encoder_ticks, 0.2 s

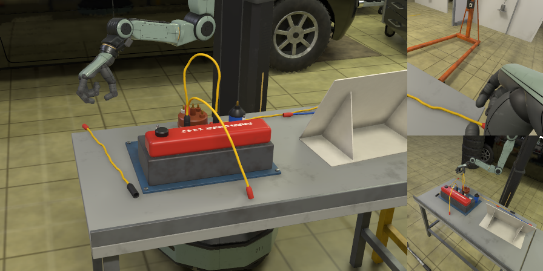R joints 2 -2 106 12 -64 18, 586 69 99, 7 39 -92, 97 -23 -2, 18, tips 22 30 128, 23 82 131, 8 52 90, -13 48 80. Torso joints 730. Base. Camera 1418 1545 843, -58 -67 -46, -76 65 2
2066,2029,3256,2188,1315,2258,18,22,30,128,23,82,131,8,52,90,-13,48,80,730,0,0,2048

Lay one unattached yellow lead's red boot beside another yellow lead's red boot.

2145,2072,3162,2259,1344,2131,17,22,31,128,23,82,130,8,52,90,-13,49,80,730,0,0,2048
